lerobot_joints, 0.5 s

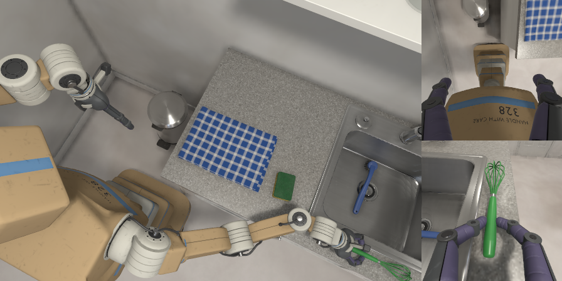R joints 30 40 36 56 38 -51 90, 287 -897 948, 3 -82 -57, -100 -3 0, 10, tips 0 -15 145, 0 12 145. L joints 168 -13 -127 79 -20 81 -55, 284 -14 1244, 0 0 -100, 0 -100 0, 126, tips 0 75 146, 0 -74 147. Torso joints 510. Camera 142 -389 1956, 27 12 -96, 43 -90 1
{"right_j1.pos": 30.1, "right_j2.pos": 40.1, "right_j3.pos": 35.5, "right_j4.pos": 55.6, "right_j5.pos": 38.2, "right_j6.pos": -50.8, "right_j7.pos": 90.5, "right_grip.pos": 8, "right_thumb_x.pos": 0.0, "right_thumb_y.pos": -14.5, "right_thumb_z.pos": 144.8, "right_index_x.pos": 0.0, "right_index_y.pos": 12.3, "right_index_z.pos": 144.9, "left_j1.pos": 167.6, "left_j2.pos": -13.3, "left_j3.pos": -127.1, "left_j4.pos": 79.4, "left_j5.pos": -19.6, "left_j6.pos": 81.4, "left_j7.pos": -55.4, "left_grip.pos": 100, "left_thumb_x.pos": 0.0, "left_thumb_y.pos": 74.6, "left_thumb_z.pos": 146.0, "left_index_x.pos": 0.0, "left_index_y.pos": -74.1, "left_index_z.pos": 146.5, "t1.pos": 510.2}

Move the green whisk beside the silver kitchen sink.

{"right_j1.pos": 30.2, "right_j2.pos": 39.6, "right_j3.pos": 35.6, "right_j4.pos": 54.6, "right_j5.pos": 37.9, "right_j6.pos": -49.6, "right_j7.pos": 91.0, "right_grip.pos": 0, "right_thumb_x.pos": 0.0, "right_thumb_y.pos": 1.2, "right_thumb_z.pos": 137.4, "right_index_x.pos": 0.0, "right_index_y.pos": -10.8, "right_index_z.pos": 133.0, "left_j1.pos": 167.6, "left_j2.pos": -13.3, "left_j3.pos": -127.1, "left_j4.pos": 79.4, "left_j5.pos": -19.6, "left_j6.pos": 81.4, "left_j7.pos": -55.4, "left_grip.pos": 100, "left_thumb_x.pos": 0.0, "left_thumb_y.pos": 74.6, "left_thumb_z.pos": 146.0, "left_index_x.pos": 0.0, "left_index_y.pos": -74.1, "left_index_z.pos": 146.5, "t1.pos": 510.2}
